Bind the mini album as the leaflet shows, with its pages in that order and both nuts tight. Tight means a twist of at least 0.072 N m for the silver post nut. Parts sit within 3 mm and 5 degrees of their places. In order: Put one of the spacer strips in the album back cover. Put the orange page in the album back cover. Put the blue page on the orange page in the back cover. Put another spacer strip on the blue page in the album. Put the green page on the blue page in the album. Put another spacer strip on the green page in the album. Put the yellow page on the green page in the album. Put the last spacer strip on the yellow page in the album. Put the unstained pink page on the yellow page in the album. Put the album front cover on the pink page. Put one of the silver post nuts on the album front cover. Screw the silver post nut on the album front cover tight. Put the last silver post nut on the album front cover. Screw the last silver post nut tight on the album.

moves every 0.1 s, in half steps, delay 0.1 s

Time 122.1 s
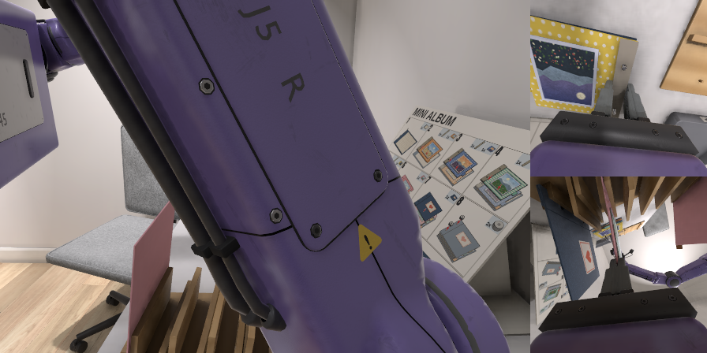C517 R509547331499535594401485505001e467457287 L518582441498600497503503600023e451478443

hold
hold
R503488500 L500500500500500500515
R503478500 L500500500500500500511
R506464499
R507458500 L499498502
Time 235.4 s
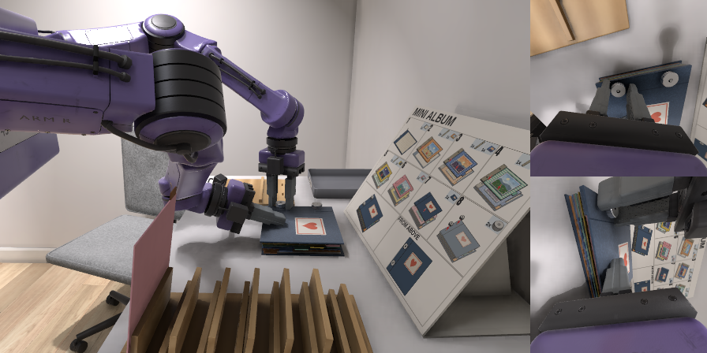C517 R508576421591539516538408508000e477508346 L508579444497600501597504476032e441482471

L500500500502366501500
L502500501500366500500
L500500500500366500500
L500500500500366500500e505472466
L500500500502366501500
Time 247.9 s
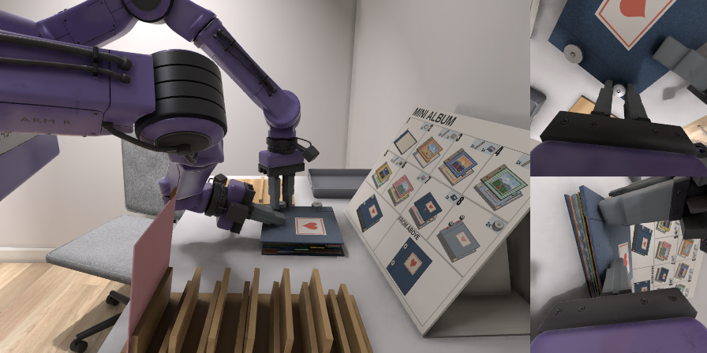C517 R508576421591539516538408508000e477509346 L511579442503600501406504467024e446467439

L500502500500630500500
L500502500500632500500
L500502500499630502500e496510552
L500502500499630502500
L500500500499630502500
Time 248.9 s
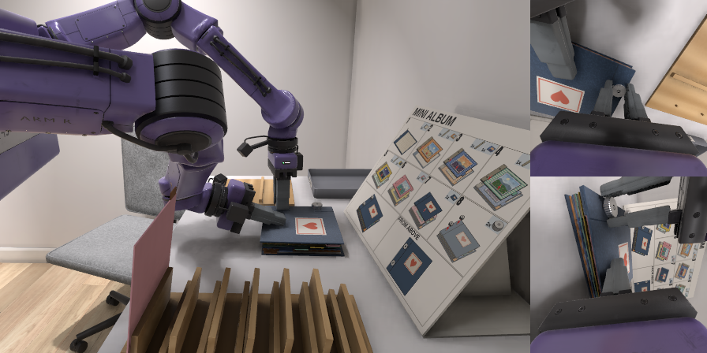C517 R508576421591539516538408508000e477508346 L508579441498600497503503600024e444472459

L501502498497630500500
L501502498498630499500
L501502498500630500500e491530538
L501502498500630500500
L501502498499630502500
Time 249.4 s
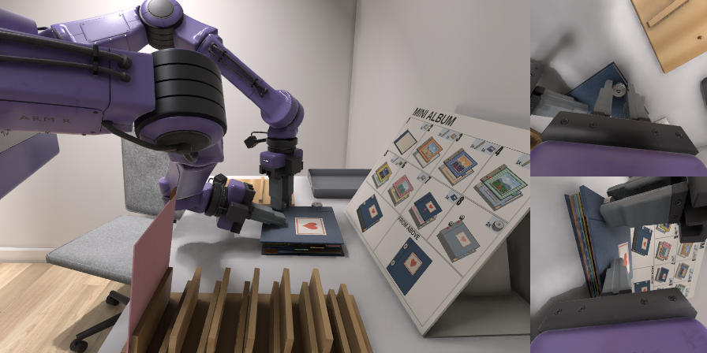C517 R508576421591539516538408508000e477509346 L507579442496600499584503554024e443478467

L501500498497630500500
L501500498497632500500
L501500498498632499500e491532528
L500500500500632500500
L500500500500630500500
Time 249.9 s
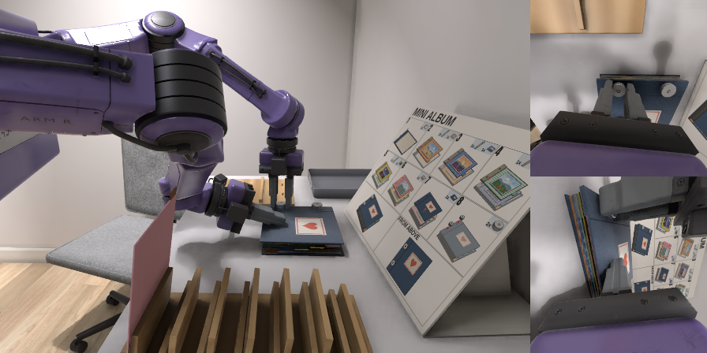C517 R508576421591539516538408508000e477509346 L508579444497600503592504461024e441484472

L500500500500628500500
L500500500499620502500e493530520
L500500500499610502500
L500500500499588502500
L500500500498566499500
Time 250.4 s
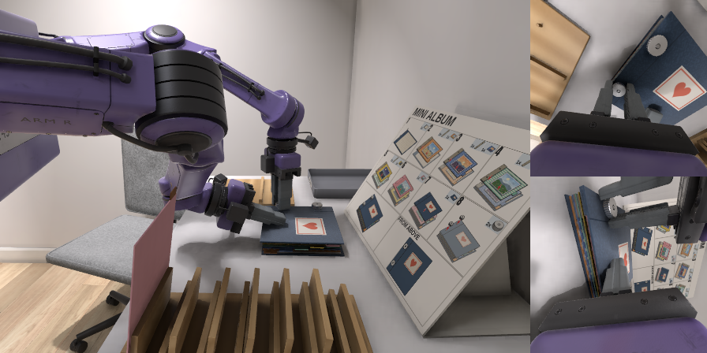C517 R508576421591539516538408508000e477508346 L510579444499600504527504404024e440490476

L501500498498538499500
hold
L500500500500506500500
hold
hold
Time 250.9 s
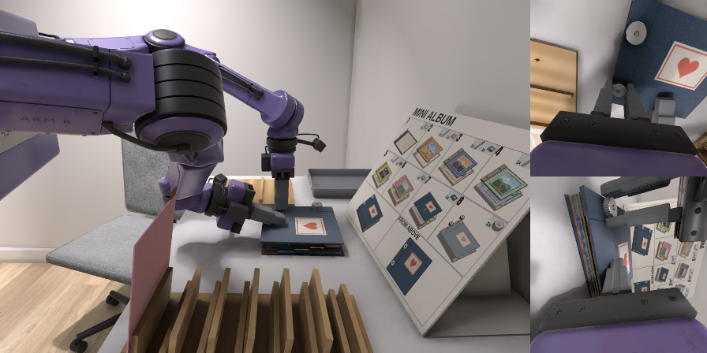C517 R508576421591539516538408508000e477509346 L510579444501600504504504400024e440491477

L500500500500500500514
L500500500500500500508
hold
hold
L500502500500496500500
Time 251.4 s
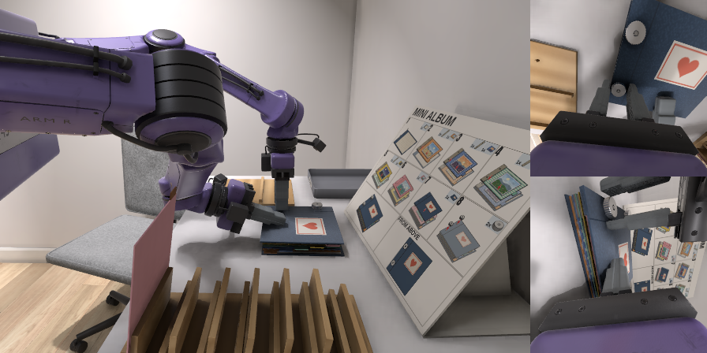C517 R508576421591539516538408508000e477509346 L510579444501600504503504400032e440491477

L500502500500476500500
L501500498500452500500
L501500498500418500500e504486491
L501500498500392500500
L500500500500374500500
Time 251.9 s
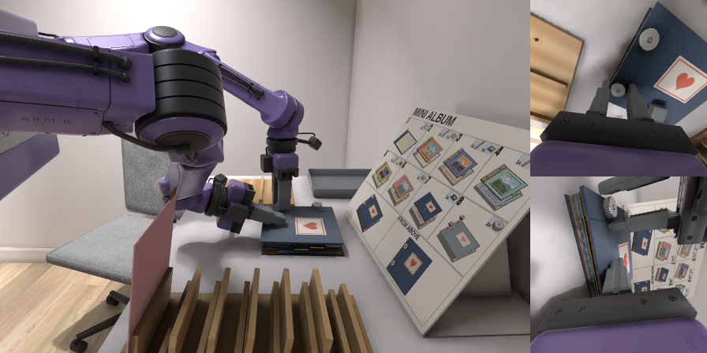C517 R508576421591539516538408508000e477509346 L509579444499600504543504410032e440488475

L500500500500368500500e506472482
L500498500500366500500
L500500500500366500500
L500500500500366500500e508470476
L500500500500366500500
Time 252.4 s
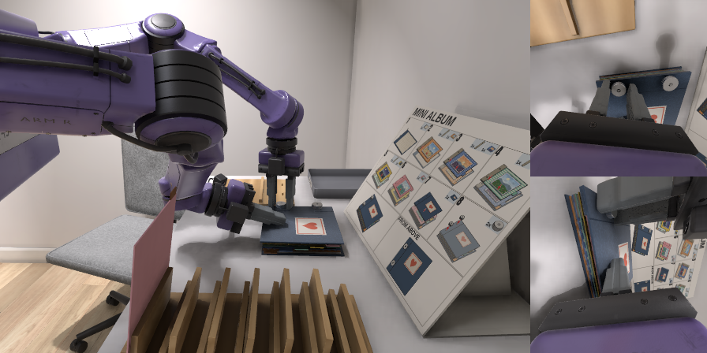C517 R508576421591539516538408508000e477509346 L508579443497600501599504486032e442482471

L500500500500366500500
L500500503500366500500
L500500500500366500500e507474468
L502500501500366500500
L500500500499366502500
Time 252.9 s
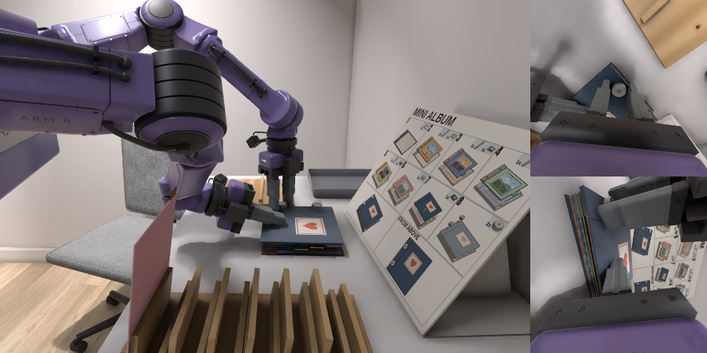C517 R508576421591539516538408508000e477509346 L507579442497600498566503575032e443475464

L502500501500366500500
L502500501502366501500e507478460
L502500501502366501500
L502500501500366500500
L500500500500366500500
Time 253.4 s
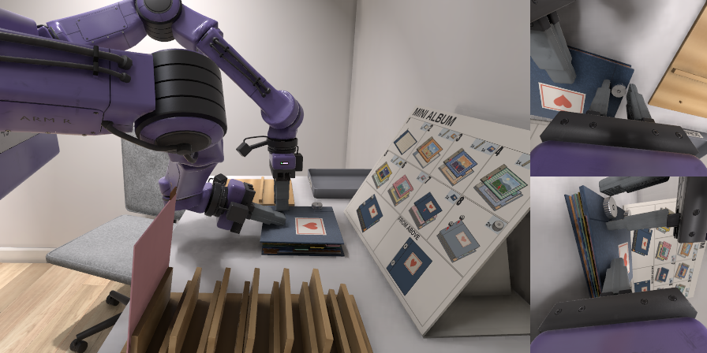C517 R508576421591539516538408508000e477508346 L509579441500600497473503596032e445471455

L501500498500366500500
L501498498500366500500
L502500501500366500500
L500500503500366500500e502492457
L500500503501368498500
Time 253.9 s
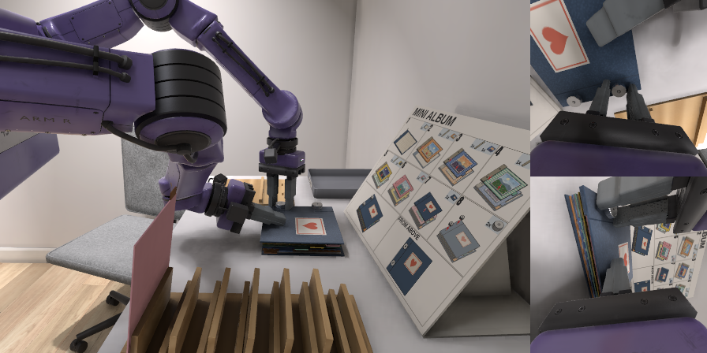C517 R508576421591539516538408508000e477509346 L510579441502600498404503529032e446468445

L500500500501368498500
L498502499502368501500
L500502497500368500500
L501500498500382500500e502502467
L503500500500402500500
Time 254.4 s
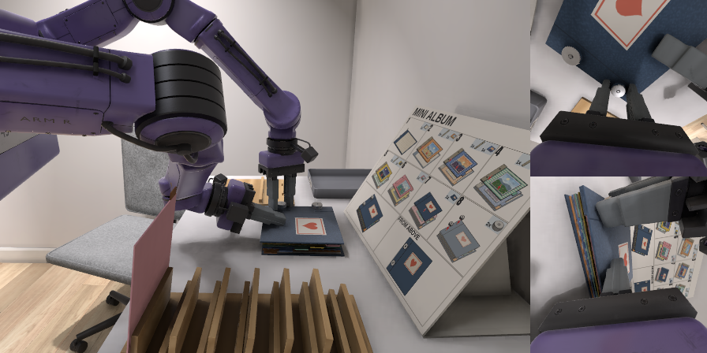C517 R508576421591539516538408508000e477509346 L511579442503600502422503438032e447467435

L502498501500430500500
L502500501500454500500
L500500500500476500500
L500500500
hold
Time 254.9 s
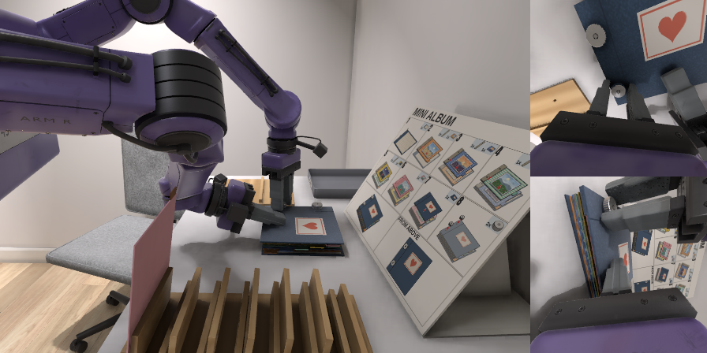C517 R508576421591539516538408508000e477509346 L511579443502600502448503414032e447468433

L500500500500500500494
hold
L500500500500500500494
hold
L500500500500504500500
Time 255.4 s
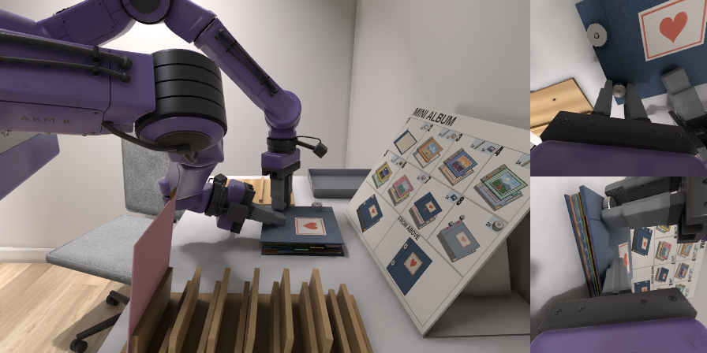C517 R508576421591539516538408508000e477509346 L511579443502600502448503414024e447468433

L500500500500524500494
L500500500500548500500
L500500500500582500500
L500500500500608500500
L500500500500626500500
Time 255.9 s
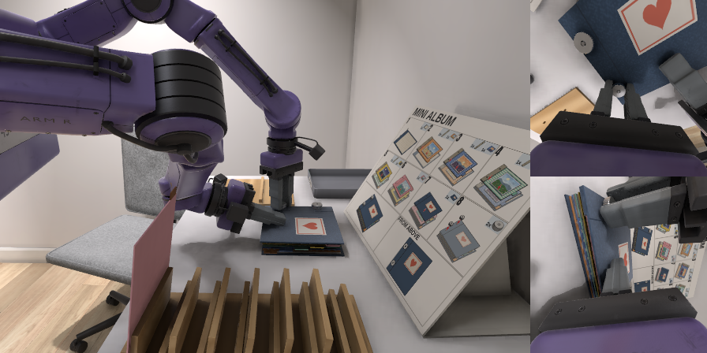C517 R508576421591539516538408508000e477509346 L511579442503600502419503442024e446467436

L502500501500632500500
L502500501499632502500
L502500501499632502500e498506553
L502500501499632502500
L502500501498632499500
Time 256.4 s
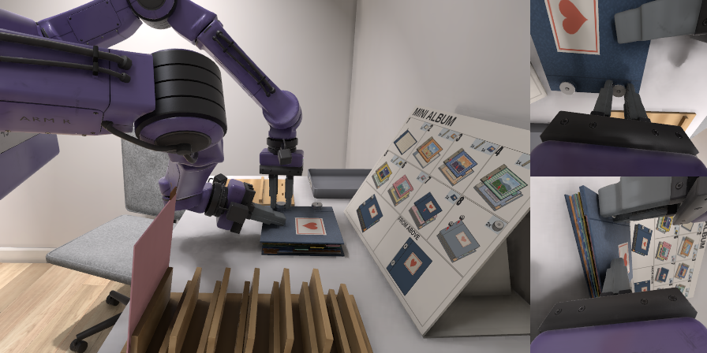C517 R508576421591539516538408508000e477508346 L510579441502600499406503535024e446468446

L503500500498632499500
L503500500498632499500
L503500500499634502500
L500500500499634502500e493522550
L500500500499632502500
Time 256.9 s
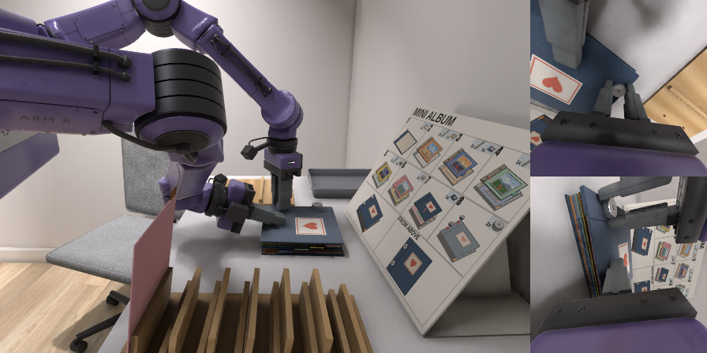C517 R508576421591539516538408508000e477508346 L508579441499600497478503597024e445471455

L500500500498632499500
L500500500498632499500
L501500498497632500500e492528544
L501500498499632502500
L501500498499632502500
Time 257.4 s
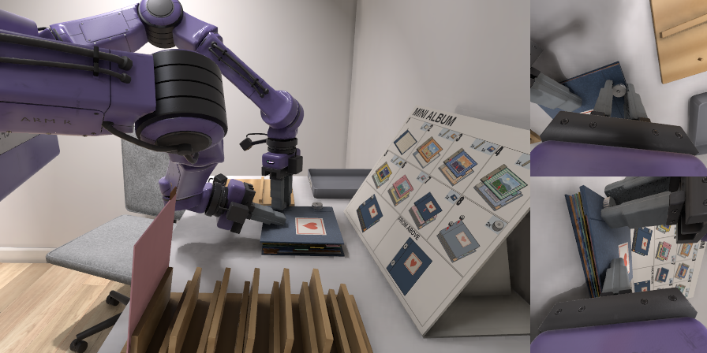C517 R508576421591539516538408508000e477509346 L507579442497600498569504573024e443476464

L501500498500634500500
L501500498500634500500e492532534
L500500500500634500500
L500500500497632500500
L500500500497632500500
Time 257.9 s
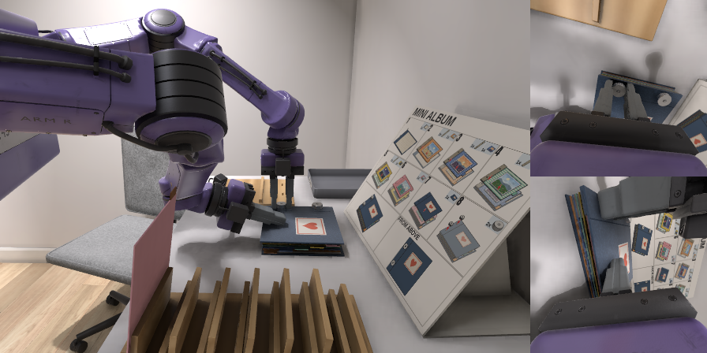C517 R508576421591539516538408508000e477508346 L508579444496600502598504482024e442482471

L498500499499632502500e492532524
L498500499500634500500
L498500499500630500500
L498500499500618500500
L498500499499598502500e495524514
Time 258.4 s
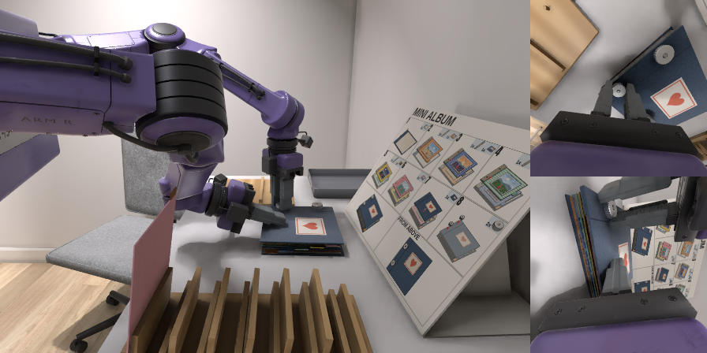C517 R508576421591539516538408508000e477509346 L510579444499600504542504409024e440488475

L498500499499576502500
L500500500499554502500
L500500500500532500500
hold
hold
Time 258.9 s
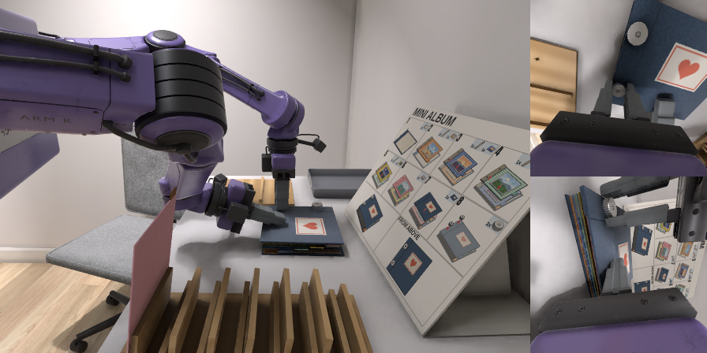C517 R508576421591539516538408508000e477508346 L510579444500600504504504400024e440491476

hold
L500500500500504500492
L500500500500510500500
L500500500500520500500
L500498500500528500500
L500500500500534500500
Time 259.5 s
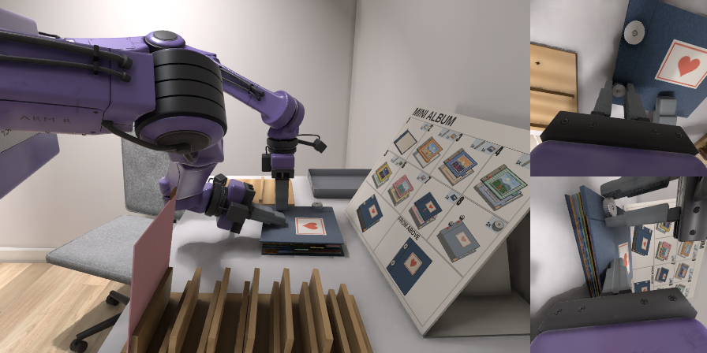C517 R508576421591539516538408508000e477508346 L510579444501600504497504400024e440491477

L500500500500536500500
L500500500500536500500
L500500500500536500500
L498500499500536500500
L498500499499536502500
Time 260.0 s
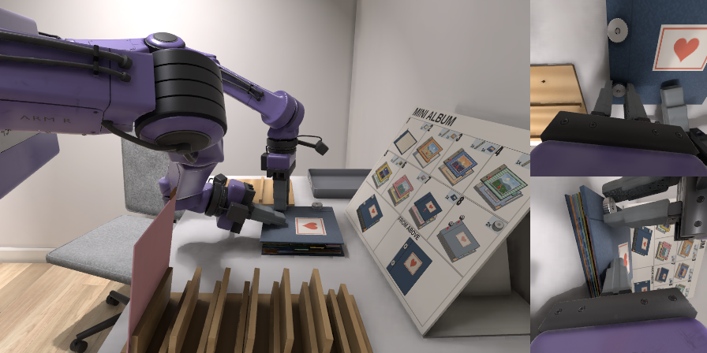C517 R508576421591539516538408508000e477508346 L511579444502600504471504404024e439492477

L498500499499532502500
L498500499499526502500
hold
hold
L500500500500502500500
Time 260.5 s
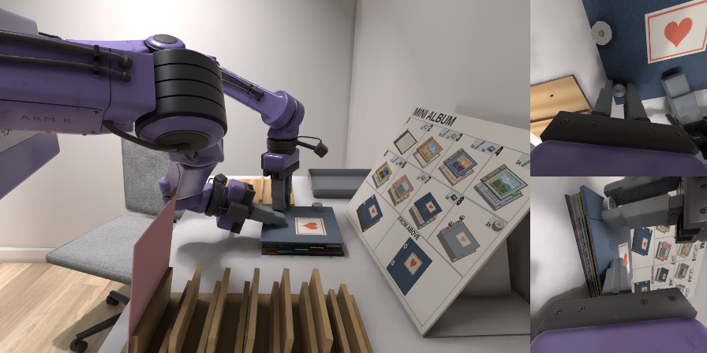C517 R508576421591539516538408508000e477508346 L511579443502600503454504411024e439493477

hold
hold
L500500500500500500515
L500500500500500500508
hold
hold
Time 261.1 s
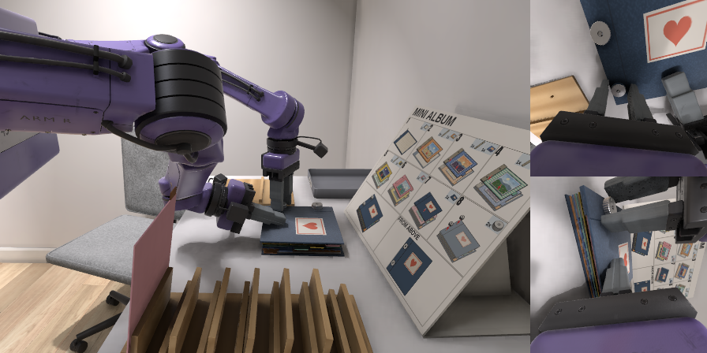C517 R508576421591539516538408508000e477508346 L511579443502600503453504412032e439493477

L501500498500496500500e498508503
L501500498500478500500
L500500500500454500500
L500500500500420500500
L500500500500394500500
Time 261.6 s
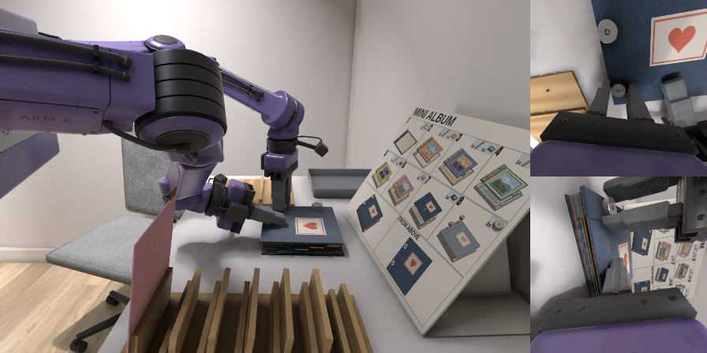C517 R508576421591539516538408508000e477508346 L511579443501600504474504403032e439493477

L500500500500378500500e504476491
L500500500500372500500
L500500500500370500500
L500500500500370500500e506474482
L502500501500370500500
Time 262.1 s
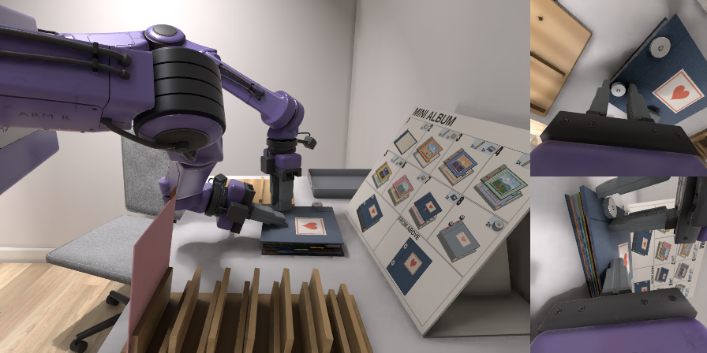C517 R508576421591539516538408508000e477508346 L509579444498600503562504422032e441487474

L500500500500372500500
L500498500502372501500e506472479
L500498500502372501500
L500500500502370501500
L502500501500370500500
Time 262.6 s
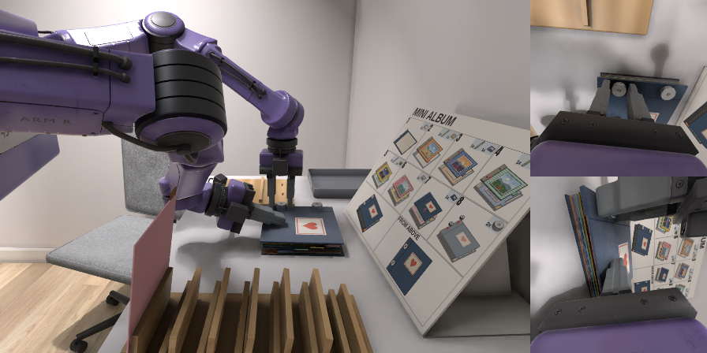C517 R508576421591539516538408508000e477509346 L507579443496600501600504506032e442481470

L502500501500370500500e506474472
L502500501500370500500
L500500500500372500500
L500500500500374500500
L500500500500386500500e505478469
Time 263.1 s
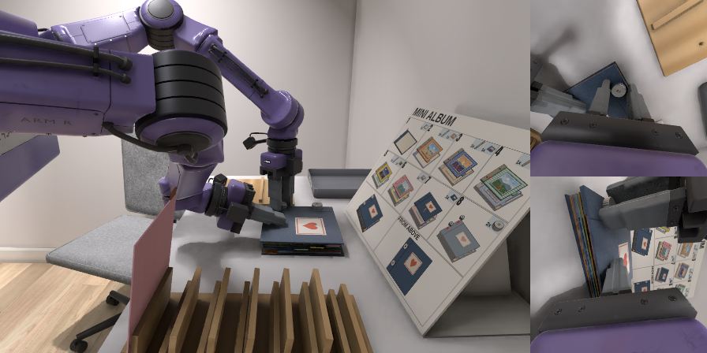C517 R508576421591539516538408508000e477509346 L507579442497600497553504585032e443475463

L500500500502404501500
L502500501502430501500
L502500501500454500500
L503502500500476500500
hold
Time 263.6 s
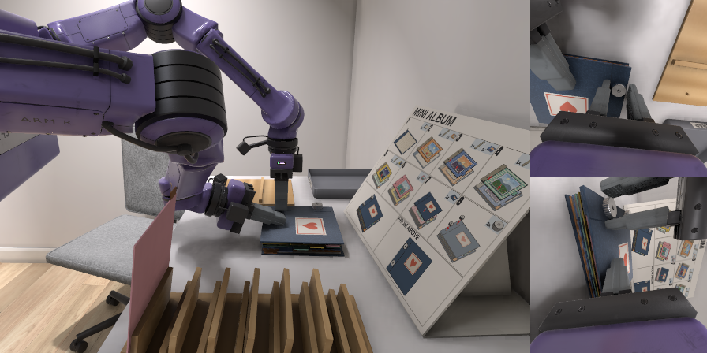C517 R508576421591539516538408508000e477509346 L508579441499600497504503600032e444472458

hold
L500500500500500500492
hold
L500500500500500500492
hold
